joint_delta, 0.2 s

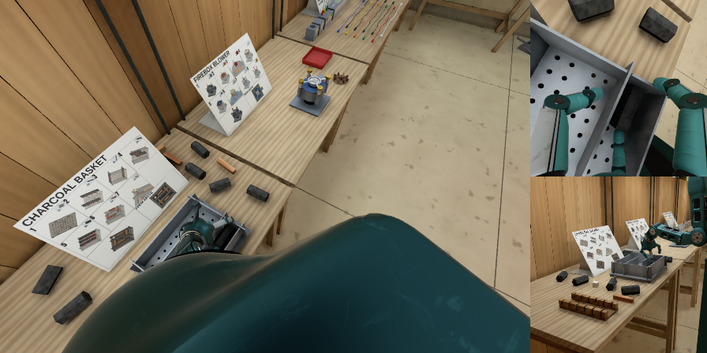R joints -2 -17 118 -17 -55 160, 376 -86 84, 13 -49 -86, -97 -26 0, 94, tips 0 -35 152, 56 32 153, -57 33 152. Torso joints 830. Base. Camera 80 -46 850, 38 -35 -86, -67 -74 0

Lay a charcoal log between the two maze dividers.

R491502523497474501499i500500500m500500500 B500500500
